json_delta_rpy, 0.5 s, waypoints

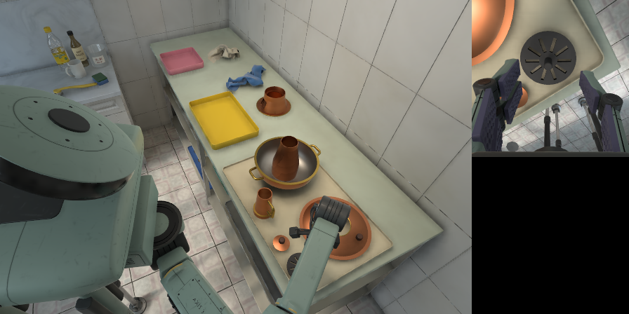R 651 -38 118, 0 0 -100, -29 -96 0, 65. Base. Camera 395 -354 945, 6 67 -74, 99 -11 -1

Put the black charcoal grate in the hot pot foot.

{"arm": {"position": {"x": -12.7, "y": 8.1, "z": -78.8}, "rotation": {"roll": 0.0, "pitch": 0.0, "yaw": -0.5}, "grip": 0.22}}
